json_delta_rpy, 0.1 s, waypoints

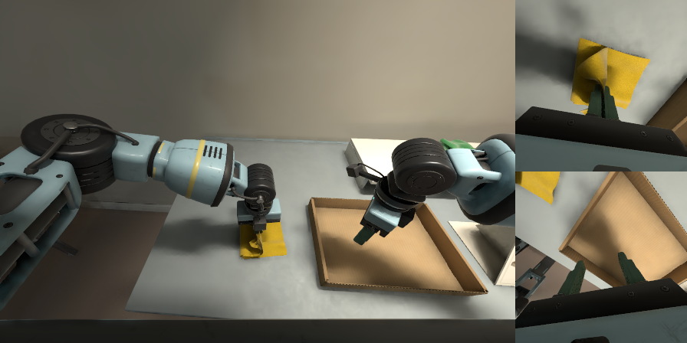R 372 -259 163, 0 0 -100, 76 -64 0, 60. L 425 -3 57, 0 0 -100, 8 -100 0, 3. Base. Head 0 46. Camera 164 0 574, 70 0 -72, 0 -100 0

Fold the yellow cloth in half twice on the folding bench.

{"right": {"position": {"x": -0.8, "y": 0.1, "z": 1.0}, "rotation": {"roll": 0.3, "pitch": -0.2, "yaw": 0.3}}, "left": {"position": {"x": 0.0, "y": -4.0, "z": -8.0}, "rotation": {"roll": 0.2, "pitch": 0.0, "yaw": -0.2}, "grip": 0.00}, "base": {"forward": 0.0, "left": -0.8, "turn_left": 0.0}, "head": {"pan": -0.4, "tilt": 0.1}}
